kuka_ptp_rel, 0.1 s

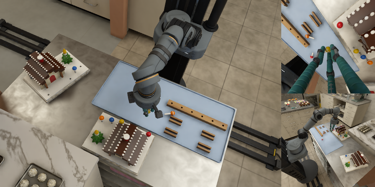R joints -36 41 42 56 -32 111 44, 594 76 110, -15 7 -99, 98 10 -15, 23. Torso joints 653. Base. Camera 1061 177 1008, -50 -16 -85, -43 90 8

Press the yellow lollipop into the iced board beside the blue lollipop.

PTP_REL {A1 -0.88, A2 1.68, A3 1.11, A4 -1.55, A5 -0.89, A6 1.13, A7 -5.29}
GRIP(13.3)
SET_torso({t1 3.7})
